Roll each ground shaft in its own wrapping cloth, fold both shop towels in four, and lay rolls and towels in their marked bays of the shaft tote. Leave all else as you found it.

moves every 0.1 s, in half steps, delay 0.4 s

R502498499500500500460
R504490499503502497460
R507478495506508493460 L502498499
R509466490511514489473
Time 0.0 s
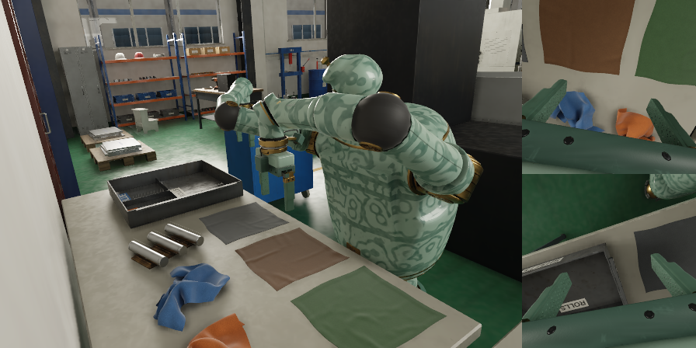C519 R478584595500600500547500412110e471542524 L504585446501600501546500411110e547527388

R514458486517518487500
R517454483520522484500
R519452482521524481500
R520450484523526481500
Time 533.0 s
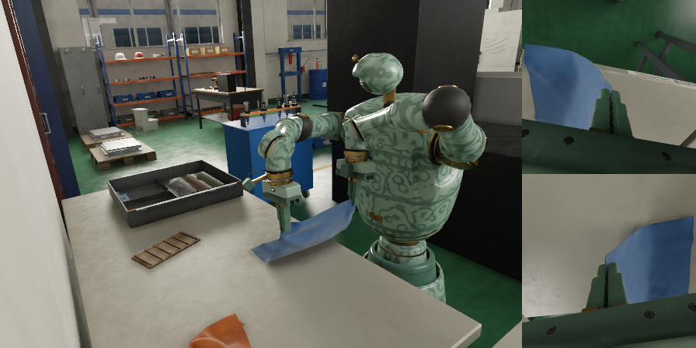C519 R510609450505600492446510584002e527556525 L562609483494599486554491416002e595531430

R498518505 L498518505497500499500
R500510504 L500510504
hold
hold
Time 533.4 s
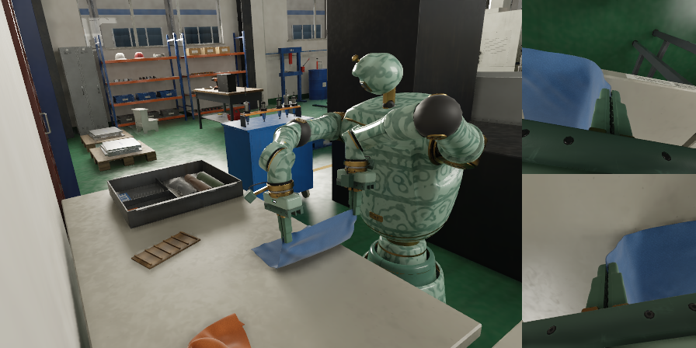C519 R510617449507599489446513583002e525560525 L562616483496598483554488417002e591536431

hold
hold
R501498502 L501498502
R497498508498500501500 L497498508
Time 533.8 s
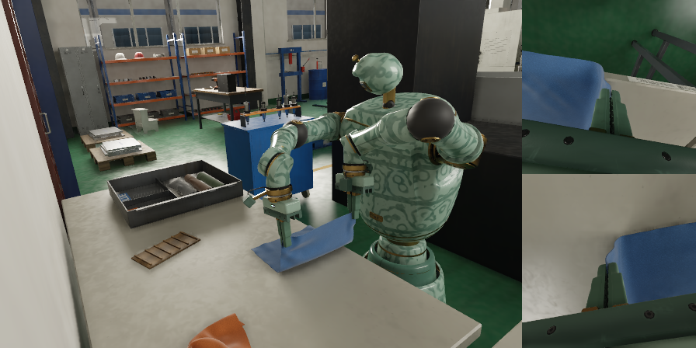C519 R509619450508599488447514583002e523561527 L562619483496598481554486417002e588537432

R491498514497500499500 L492500514497498499500
R484500521497500497500 L486502520
R480502527497500497500 L482502526497500497500
R480504531495500498500 L479504529497500497500
R479504534494500496500 L478506532495500498500
R477506535494498496500 L478506532495500498500
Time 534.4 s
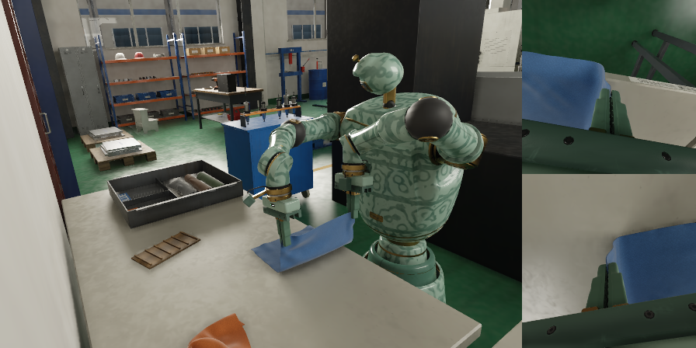C519 R509619451508599487447515583002e520561529 L561619485497598481554486417002e587536434

R477508535495500498500 L479506534495498498500
R479508534495500498500 L481508533495498498500
R479506534494500496500 L481508533494500496500e469512542
R478508532493500494500 L481510533494500496500
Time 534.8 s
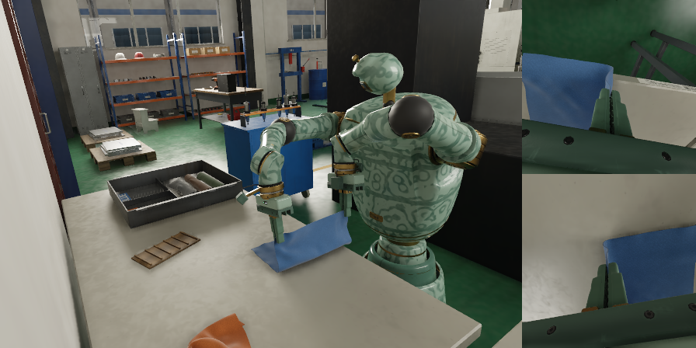C519 R504620457510598484447519583002e513560537 L557620490499598478554482418002e580536442

R480512531493500494500 L481512533494498496500
R483512528494500496500 L484512530495498498500
R486510525495500498500 L484510525495500498500
R490506519 L489508517
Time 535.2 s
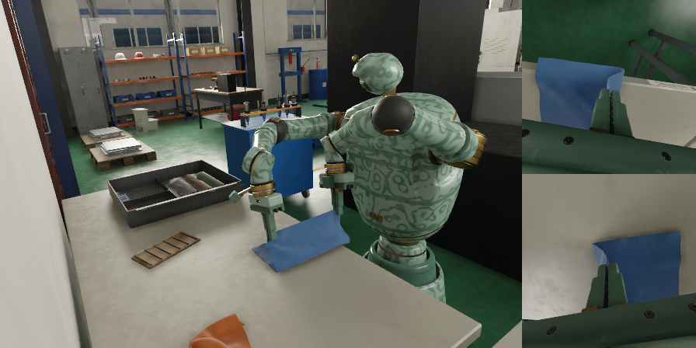C519 R500622464512597480447523582002e506561546 L553621497502597474555477419002e574537451

R492504514497500499500 L492504512497500499500
R497502508 L496502506
hold
hold
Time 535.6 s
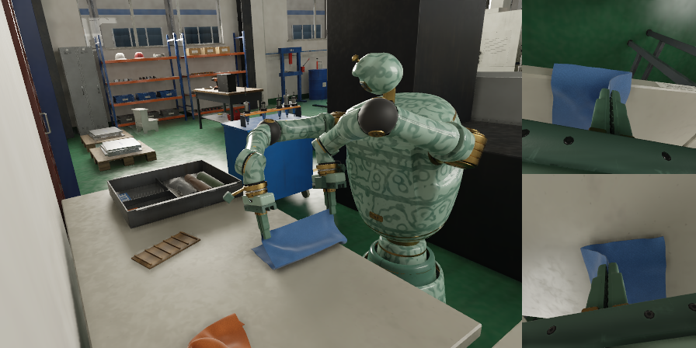C519 R496624470515596476448528581002e501564554 L549624504504595470555473421002e569539460

L503498501
hold
hold
hold
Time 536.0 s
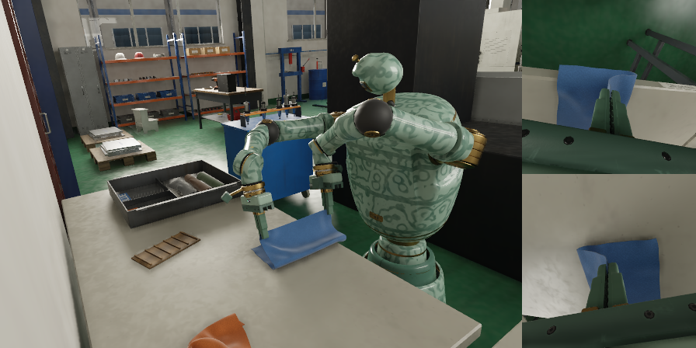C519 R494625472515596475448529580002e500564557 L547625505505595469554471421002e568540463

hold
hold
hold
hold
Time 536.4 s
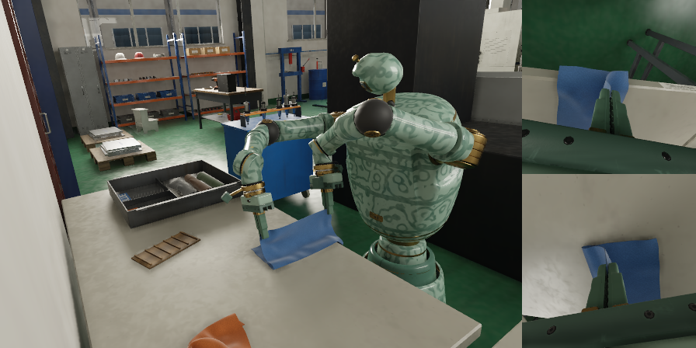C519 R494625472515596475448529580002e500564557 L547625505505595469554472421002e568539463

L503498501
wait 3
L501500502
R497502503497500499500 L498502505499500498500
R494504507495500498500 L493504509497500497500
R490508512492500495500 L488508513495500498500
R487510516491500493500 L486510518495498498500
R488512518490500491500 L486512518494498496500
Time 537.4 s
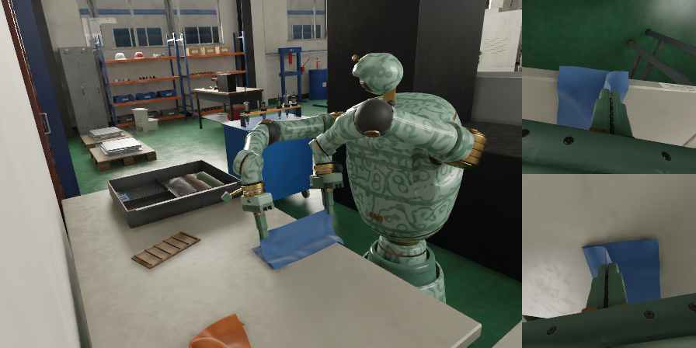C519 R494625472515596475448529580002e500564557 L548625505505595469554471421002e568539463

R488514518488498492500 L488514518494500496500
R489516515488500492500 L487516516492500497500e486526529
R491518514488500492500 L489516515492498497500e486530525
R492516512488500492500 L491516514492498497500e487530527
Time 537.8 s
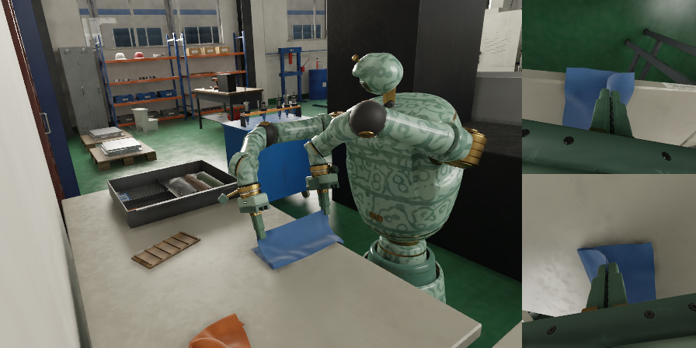C519 R492627474519593470450536579002e499567561 L545626508507594466554468422002e566541468

R494518511486500491500 L492518514492500497500e489526528
R495518508486500491500 L495520510492500495500e490528525
R495518508484500491500 L497520508492498495500e491532521
R497516508486500492500 L498520507494498496500e490540512
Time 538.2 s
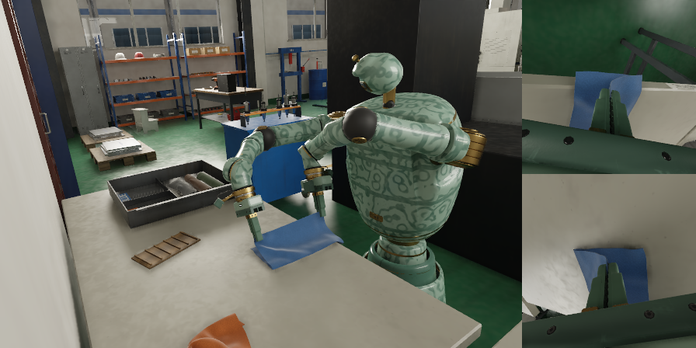C519 R490631477525589462452545575002e497572567 L542630512511592461554462425002e563546474

R497514508489500494500 L498518505495500498500e492546501
R500510504492500495500 L500512504495500498500e493546498
R499506503494500496500 L501508502e496534500
R501504502497500497500 L501506502497500499500e498518501
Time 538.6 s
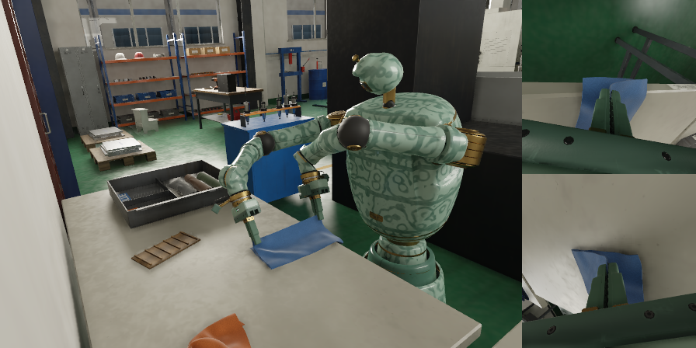C519 R488635479531583453455556569002e496578572 L541634514515589456553455428002e561552480

hold
hold
hold
L502498499
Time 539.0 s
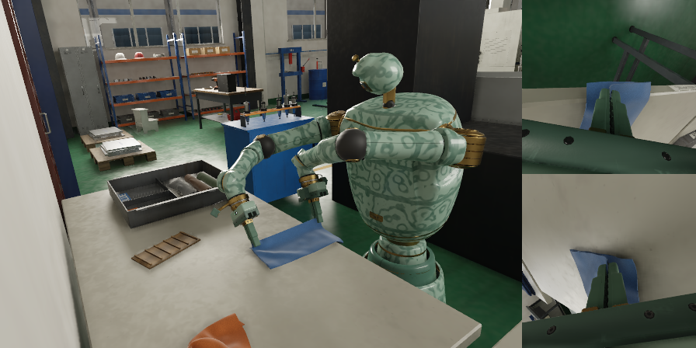C519 R488637480534579449457561566002e496582575 L541637514516587454552453429002e559561480

hold
hold
R502500499500500500516 L500500500500500500516
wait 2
L503498501
hold
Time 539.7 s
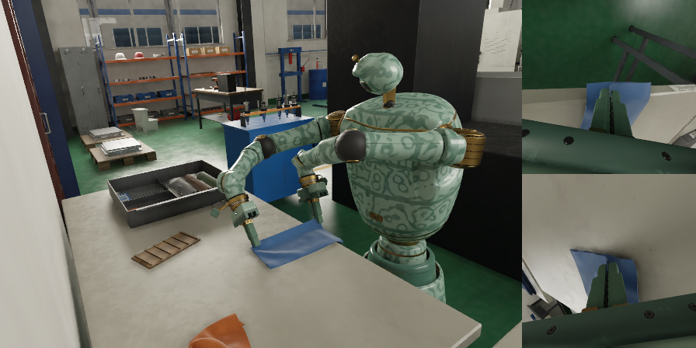C519 R488637480534579449457562566002e496583575 L541637514516587453552452429002e559561480

hold
hold
hold
hold
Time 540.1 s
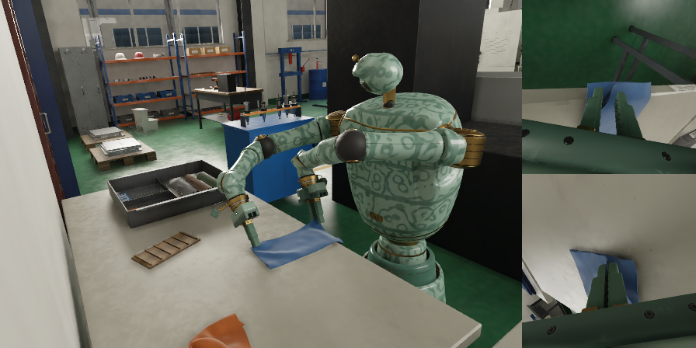C519 R488637480534579449457561566002e496583575 L541637514516587453552452429018e559561480

hold
R499494503 L501496502
R496490506 L498488505e500502500
R494482511501502502500 L495480510503502501500
R491476516504504500500 L495474515504504500500
R490470519507506502500 L496468517505506502500
R491466516511508502500 L498464516508510503500
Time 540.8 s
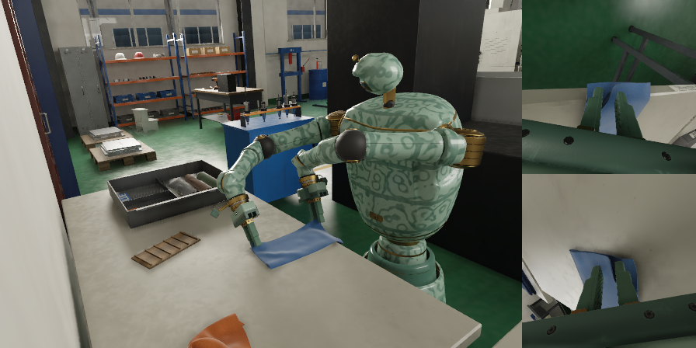C519 R488637480534579449457562566018e496583575 L541637514516587453552452429018e559561480

R494466513514510503500 L497464510512512504500e503488475
R498466507517512504500 L497466503515516505500e505496462
R502468506519514504500 L497468499515516505500
R505468509519514504500 L501468497515518505500
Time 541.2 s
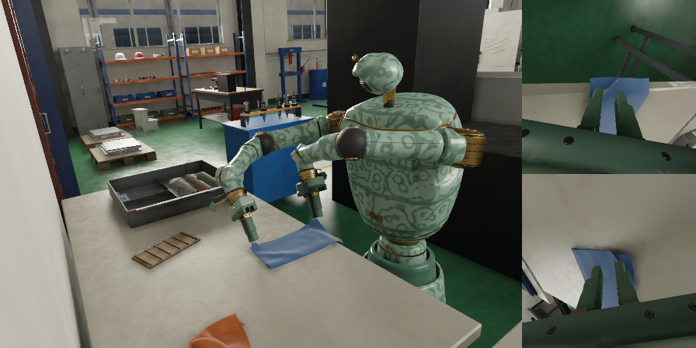C519 R486632483532580450459559569018e495579578 L539632517515588455550454427018e559559480

R508470510519514504500 L502470495517518504500
R511472511519514504500 L501472491517516504500
R512472510519514505500 L500472483515516505500
R516472513519514505500 L503474480515518505500
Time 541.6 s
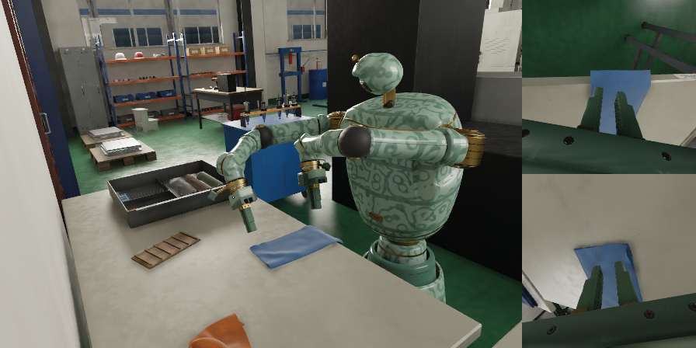C519 R485626485526586457464550579018e495572578 L539625518507593463543464418018e560557474

R516472513519512504500 L504478477515516505500
R515478511516510502500 L504482477514514503500
R512484508513510501500 L503484480510510503500
R510488509510506503500 L502488484508508503500
